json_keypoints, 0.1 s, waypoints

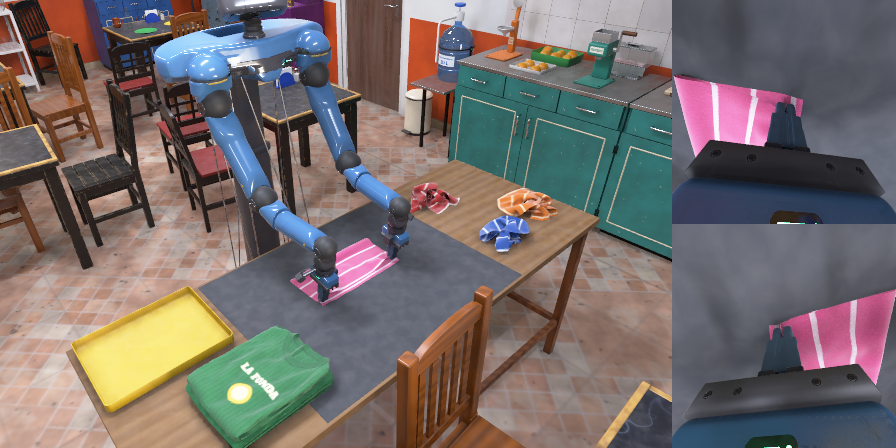R 592 -188 823, -13 0 -99, -99 2 13, 2. L 587 147 824, -14 1 -99, 99 -1 -14, 2. Base. Camera 1628 -953 1981, -65 52 -56, 64 76 -3
{"right": {"points": [608.2, -188.4, 941.5, 603.2, -188.4, 821.1, 581.6, -188.0, 824.0]}, "left": {"points": [603.2, 146.1, 942.5, 597.7, 146.7, 822.1, 576.2, 146.8, 825.1]}, "base": [0.0, 0.0, 0.000]}

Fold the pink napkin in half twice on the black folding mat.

{"right": {"points": [608.2, -188.2, 940.3, 603.6, -188.4, 820.0, 583.8, -188.1, 822.4]}, "left": {"points": [605.3, 146.6, 940.7, 598.3, 147.3, 820.5, 578.4, 147.3, 823.3]}, "base": [0.1, 0.1, 0.000]}
